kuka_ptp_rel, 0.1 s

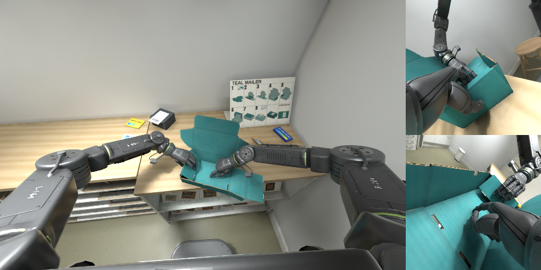R joints 65 45 -105 93 106 -31 -59, 435 -111 867, 0 3 -100, 5 100 3, 0, tips 28 65 79, 25 91 102, 4 33 54, -9 32 49, -18 31 46. L joints 65 32 -97 72 -43 55 82, 466 55 908, -10 -28 -95, 30 91 -30, 34, tips 13 -20 104, 18 -67 106, 4 -68 105, -11 -66 102, -23 -66 91. Torso joints 842. Base. Head -3 48. Camera 132 -3 1511, 67 -4 -74, -5 -100 0

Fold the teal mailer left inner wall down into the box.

L: GRIP(20.1)
L: SET_thumb({thumb_x 0.3, thumb_y 1.8, thumb_z 0.1})
L: SET_index({index_x -0.9, index_y -1.7, index_z 0.1})
L: SET_ring({ring_x 0.0, ring_y 1.0, ring_z 0.1})
